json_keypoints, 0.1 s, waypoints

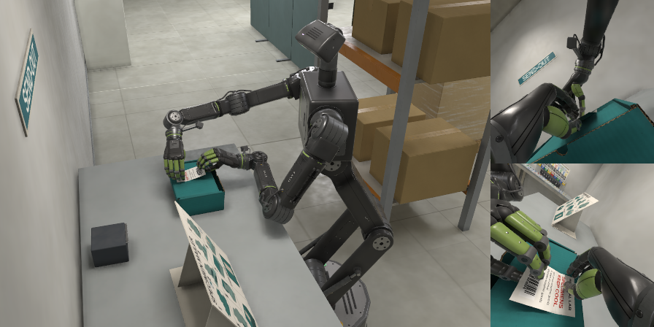R 558 63 102, -8 26 -96, -5 96 26, 15, tips 15 32 125, 21 62 126, 4 62 125, -13 62 122, -27 65 109. L 483 18 112, 86 19 -47, -45 -12 -88, 20, tips 15 -28 125, 21 -64 125, 4 -64 125, -13 -64 122, -28 -67 109. Base. Camera 331 1622 1119, -1 -85 -53, -100 2 -1
{"right": {"points": [567.7, 31.9, 217.4, 559.0, 46.2, 97.3, 557.2, 79.7, 106.4], "thumb": [15.2, 32.3, 124.9], "index": [21.2, 62.0, 125.7], "middle": [4.3, 62.0, 125.1], "ring": [-12.8, 62.4, 121.6], "little": [-27.3, 65.0, 109.5]}, "left": {"points": [379.1, -4.0, 168.2, 473.5, 15.7, 94.0, 491.8, 20.6, 129.6], "thumb": [15.2, -28.5, 124.5], "index": [20.6, -63.9, 125.2], "middle": [4.1, -63.7, 124.9], "ring": [-12.7, -63.8, 121.5], "little": [-27.6, -66.5, 109.2]}, "base": [0.0, 0.0, 0.000]}

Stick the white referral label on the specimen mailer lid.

{"right": {"points": [567.5, 30.0, 209.8, 558.8, 37.5, 88.0, 556.6, 83.4, 100.3], "thumb": [13.3, 19.5, 126.9], "index": [21.3, 61.9, 125.7], "middle": [4.4, 62.0, 124.9], "ring": [-12.7, 62.2, 121.6]}, "left": {"points": [335.5, -16.2, 174.1, 429.5, 4.1, 99.5, 448.2, 8.9, 135.6], "thumb": [15.4, -28.7, 124.4], "index": [20.6, -64.6, 125.9], "middle": [4.1, -63.2, 125.0], "ring": [-12.2, -63.3, 121.5], "little": [-27.8, -66.7, 109.2]}, "base": [0.2, 0.5, -0.001]}
